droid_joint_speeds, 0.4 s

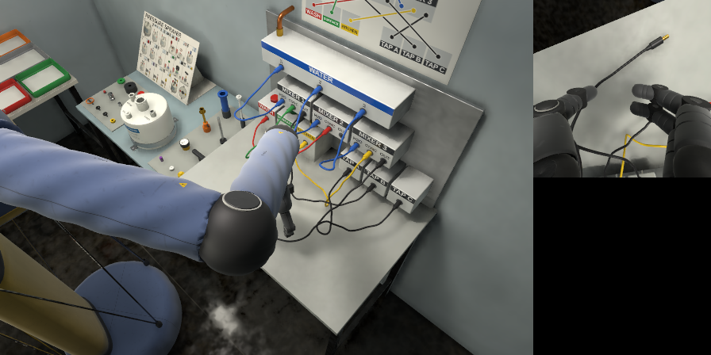R joints 84 61 -116 103 -61 -11 56, 641 -478 904, 0 -3 -100, 27 96 -3, 54, tips 0 -53 177, 15 24 160, -15 24 160. Torso joints 922. Base. Camera 254 -969 1961, 35 49 -80, 76 -64 -6

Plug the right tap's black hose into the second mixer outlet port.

[0.04, -0.01, -0.07, 0.08, 0.04, -0.02, -0.56, 0.58, 0.000, -0.017, 0.003, 0.000, -0.009, -0.005, 0.000, -0.012, -0.005, 0.002, 0.000, 0.000, 0.000]
